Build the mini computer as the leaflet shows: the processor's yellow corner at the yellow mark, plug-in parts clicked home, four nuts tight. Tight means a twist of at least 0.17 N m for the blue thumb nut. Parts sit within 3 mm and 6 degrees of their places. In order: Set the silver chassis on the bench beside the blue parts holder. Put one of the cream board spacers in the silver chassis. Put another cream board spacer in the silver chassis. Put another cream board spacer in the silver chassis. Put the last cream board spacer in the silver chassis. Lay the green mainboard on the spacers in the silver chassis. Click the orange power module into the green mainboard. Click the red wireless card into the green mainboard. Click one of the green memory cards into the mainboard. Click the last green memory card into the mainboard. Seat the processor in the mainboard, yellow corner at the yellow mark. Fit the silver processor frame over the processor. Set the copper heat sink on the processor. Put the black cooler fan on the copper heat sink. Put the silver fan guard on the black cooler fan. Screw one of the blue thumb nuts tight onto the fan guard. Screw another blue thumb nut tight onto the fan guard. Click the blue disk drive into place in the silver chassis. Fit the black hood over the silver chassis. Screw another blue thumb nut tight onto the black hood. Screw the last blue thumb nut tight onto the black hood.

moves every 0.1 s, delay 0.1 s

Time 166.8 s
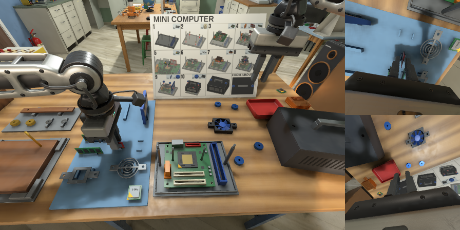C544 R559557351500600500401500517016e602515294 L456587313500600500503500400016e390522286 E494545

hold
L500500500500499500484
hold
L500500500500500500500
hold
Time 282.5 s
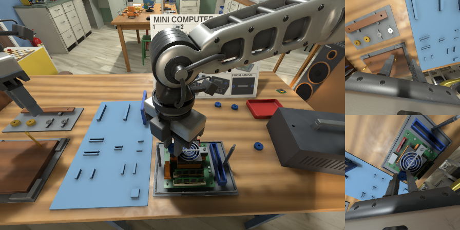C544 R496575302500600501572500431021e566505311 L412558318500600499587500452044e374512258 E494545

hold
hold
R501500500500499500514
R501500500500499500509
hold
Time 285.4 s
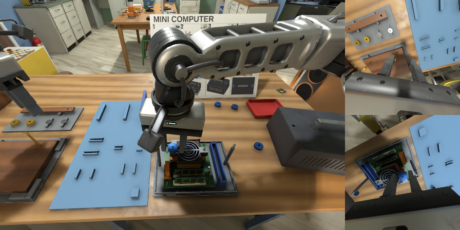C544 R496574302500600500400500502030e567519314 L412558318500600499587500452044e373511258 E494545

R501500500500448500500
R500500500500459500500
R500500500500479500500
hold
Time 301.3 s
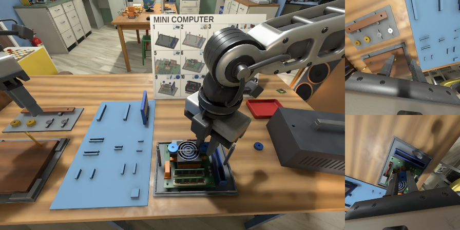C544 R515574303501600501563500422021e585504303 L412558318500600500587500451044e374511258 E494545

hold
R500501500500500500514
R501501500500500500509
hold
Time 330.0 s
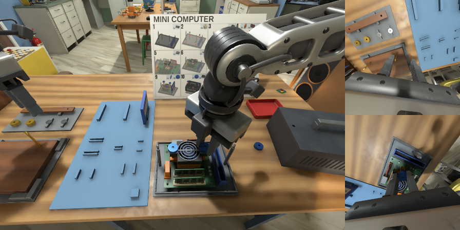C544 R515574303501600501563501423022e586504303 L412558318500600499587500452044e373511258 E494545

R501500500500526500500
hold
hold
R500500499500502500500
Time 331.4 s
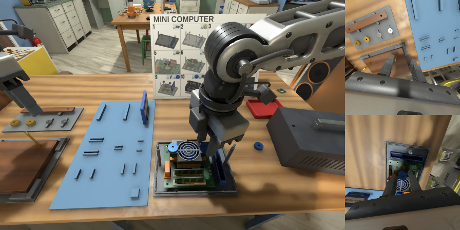C544 R515572303501600501540500408031e586503302 L412558318500600499587500452044e373511258 E494545

R493488500500464500500
R492492500500457500500e494501504
R492493500500453500500e494502504
R493495500500451500500e494504505
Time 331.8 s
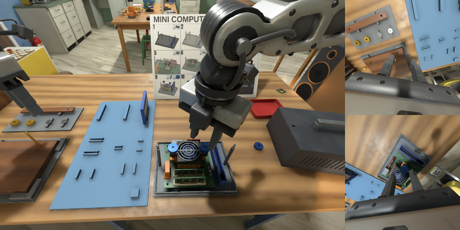C544 R512567303500600501581500441035e584503303 L412558318500600499587500452044e373511258 E494545

R492496500500451500500
R492497500500451500500
R492497499500450500500
R492497499500450500500
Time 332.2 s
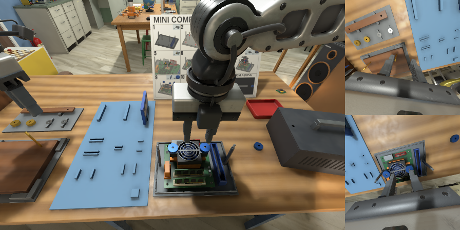C544 R509565303500600501599500510035e581505305 L412558318500600499587500452044e373511258 E494545

R492498499500451500500
R493499499500451500500e492506505
R493499500500451500500e493505504
R493499500500451500500e492507505
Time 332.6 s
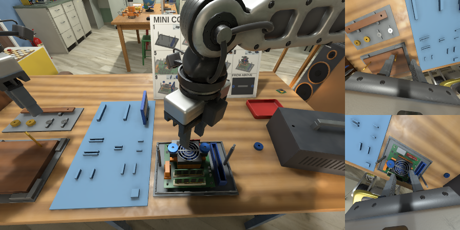C544 R506564302500600500567500574035e578508308 L412558318500600499587500452044e373511258 E494545

R492499500500451500500e492506505
R492499500500451500500
R493499500500451500500
R493500500500451500500
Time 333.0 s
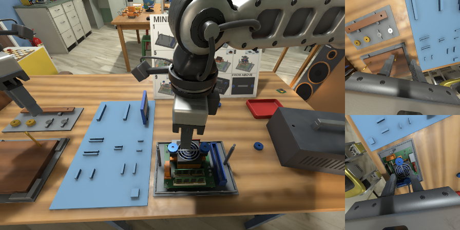C544 R502564302500600500501500600035e575511310 L412558318500600500587500452044e373511258 E494545

R492500500500450500500
R492501499500450500500
R493502499500451500500
R493504500500453500500e492505503
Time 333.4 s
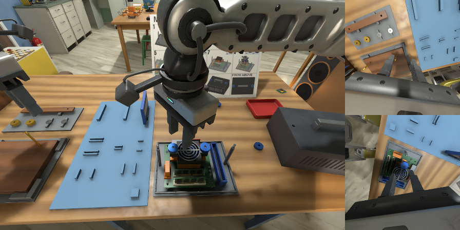C544 R499564302500600500434500575035e571515312 L412558318500600499587500452044e373511258 E494545

R493504500500455500500e493505503
R493506500500461500500
R494508500500469500500
R497510500500479500500
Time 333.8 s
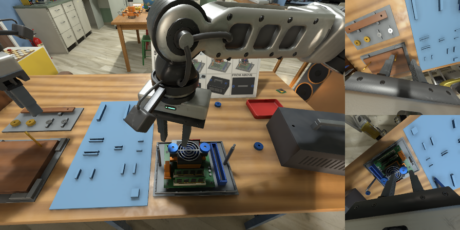C544 R496566302500600500403500523035e568518314 L412558318500600500587500452044e373511258 E494545

R498511500500488500500
R499508499
hold
hold
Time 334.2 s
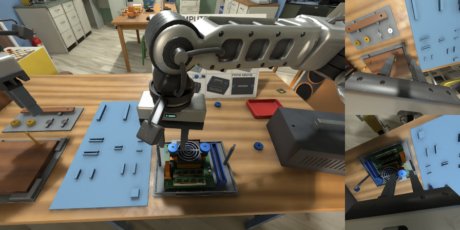C544 R496570302500600499400500508035e566521314 L412558318500600499587500452044e373511258 E494545

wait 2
R500504501
R501508501
R501510501500499500500
R501509500
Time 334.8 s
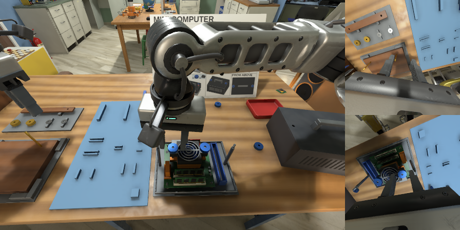C544 R496572302500600500400500508035e567522314 L412558318500600499587500452044e373511258 E494545

R501507500
R500504500
hold
hold
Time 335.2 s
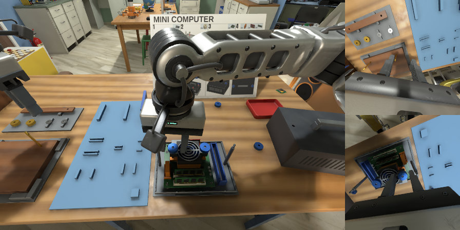C544 R496575302500600500400500507035e567524315 L412558318500600499587500452044e373511258 E494545

hold
R500500500500500500464
hold
hold
hold
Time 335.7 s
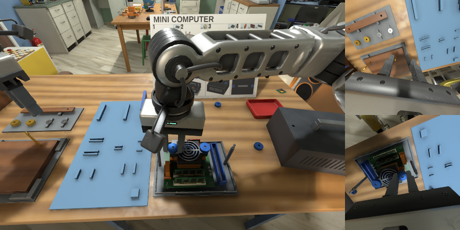C544 R496575302500600500400500507022e567524315 L412558318500600499587500452044e373511258 E494545

R500500500500511500500
R500500500500531500500
R500500500500545500500
R500500500500551500500
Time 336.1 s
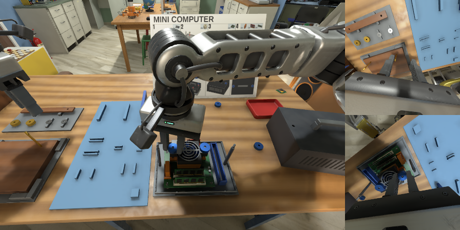C544 R496575302500600500406500535023e567523315 L412558318500600499587500452044e373511258 E494545

R500500500500551500500
R500500500500551500500e501492499
R500500500500550500500
R500500500500550500500
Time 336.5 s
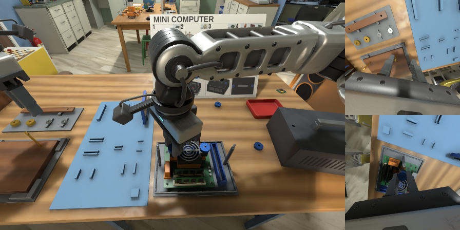C544 R496575302500600500454500589021e567521314 L412558318500600499587500452044e373511258 E494545

R501500500500551500500
R501499500500551500500
R500499500500551500500
R500499500501551500500
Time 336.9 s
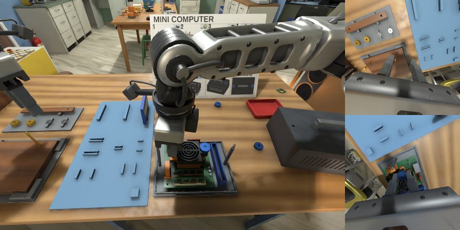C544 R496575302500600500525500597022e567519314 L412558318500600499587500452044e373511258 E494545

R500500500501551500500
R500500500500551500500e501492499
R500500500500551500500
R500500500500551500500
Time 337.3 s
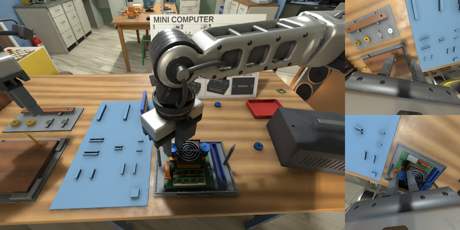C544 R496575302500600500583500555022e567517314 L412558318500600500587500452044e373512258 E494545

R501500500500539500500
R501500501500520500500
hold
R501500501
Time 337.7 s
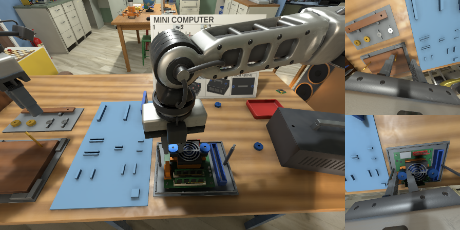C544 R496575302500600500599500515022e568516313 L412558318500600499587500452044e373512258 E494545

hold
R501500501500501499515
R501500501500501499509
R500500501500501500500
hold
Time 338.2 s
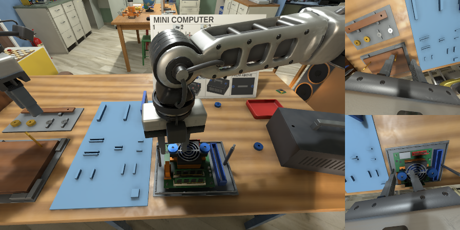C544 R496575302500600500599500514037e567516313 L412558318500600499587500452044e373512258 E494545

hold
hold
R500495499
R500486499
R499475501
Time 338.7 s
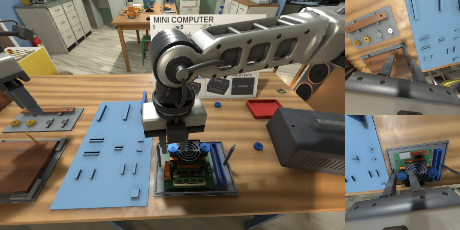C544 R496574302500600500599500513031e567515313 L412558318500600499587500452044e373512258 E494545

R499467503
R493470512500501500493
R484482528500502500500
R477493539500502500500
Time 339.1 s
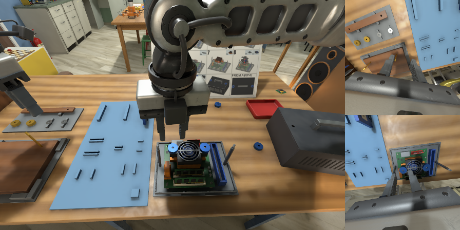C544 R495562304500600501599500512024e567510312 L412558318500600500587500452044e373512258 E494545

R474499543500502500500
R474502543500503500500
R475504544500503500500
R477506544501503500500
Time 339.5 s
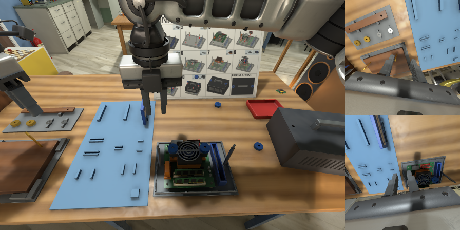C544 R484560322500600500600500509024e556511314 L412558318500600499587500452044e373512258 E494545

R478509541
R481512536501502500500
R485515529501502500500
R489515520
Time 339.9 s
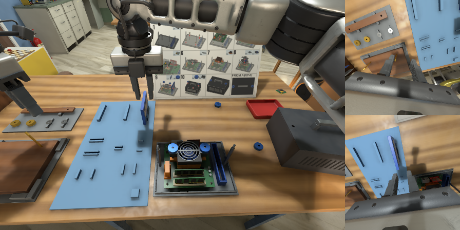C544 R475564339500600500600500505024e543514314 L412558318500600500587500452044e373512258 E494545

R494515511
R497511504
R499505501
hold
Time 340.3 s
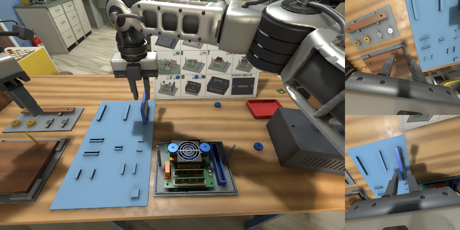C544 R472569344500600500600500504024e537517314 L412558318500600499587500452044e373512258 E494545

hold
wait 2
R499506500
R499513501
R500518501
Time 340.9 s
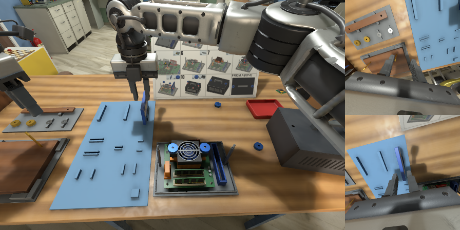C544 R472570344500600501600500504024e538518314 L412558318500600499587500452044e373512258 E494545

R500518501
R500514500
R499510500
R500505500
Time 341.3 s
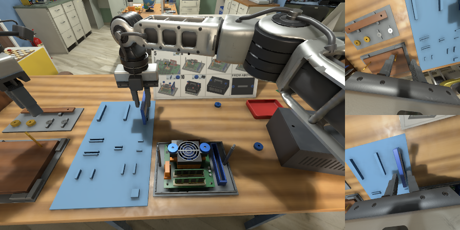C544 R472578345500600500600500504024e537521315 L412558318500600499587500452044e373512258 E494545

hold
hold
R500500500500500500476
hold
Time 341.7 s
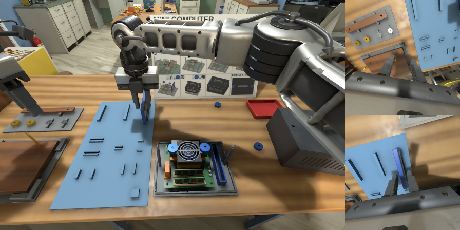C544 R472579345500600501600500504024e538522315 L412558318500600499587500452044e373512258 E494545

hold
hold
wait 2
R500490500
R500479500
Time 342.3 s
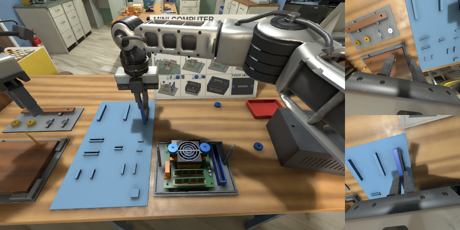C544 R472579345500600500600500504008e538522315 L412558318500600499587500452044e373512258 E494545

R504469497
R510466491499500500500
R521468481
R531473472498500500500
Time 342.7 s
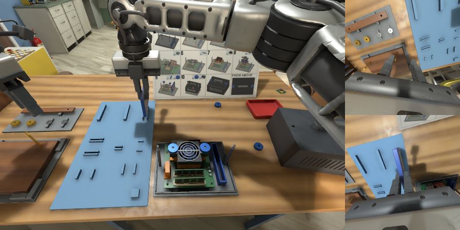C544 R475566342500600500600500504008e540516314 L412558318500600499587500452044e373512258 E494545

R538477468e545484497
R540478467497501500500e545485494
R539480467497501499500
R538482467497500499500
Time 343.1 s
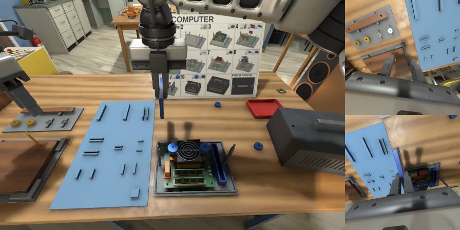C544 R491556329500600498600500503008e558509313 L412558318500600499587500452044e373512258 E494545

R537483465497500499500
R537485464497501500500
R537489464497501500500
R538495465
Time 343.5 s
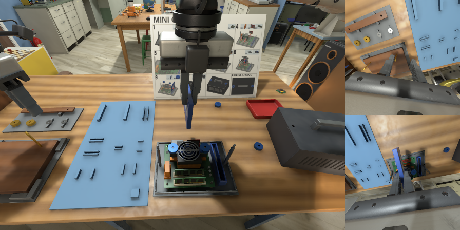C544 R507549314500600495600500503008e575506309 L412558318500600499587500452044e373512258 E494545

R537506466497500499500
R533517468497500499500
R525529475
R516536484498500500500
